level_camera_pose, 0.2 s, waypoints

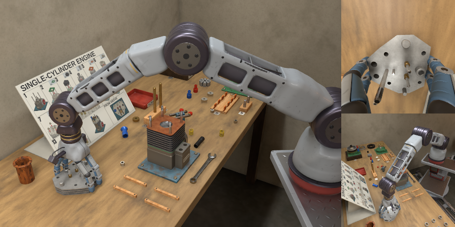R -290 742 840, -1 100 0, -88 -1 47, 118, tips 18 -67 148, 18 66 148, -18 66 148, -18 -67 147. Base. Camera 761, 0 52 86, 100 0 0
R428685460499600500412499547118t500500500i500500500m500500500r500500500 B500500500

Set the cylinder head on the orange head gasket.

R428679460499600500412499547103t500539502i500441497m500441497r500559497
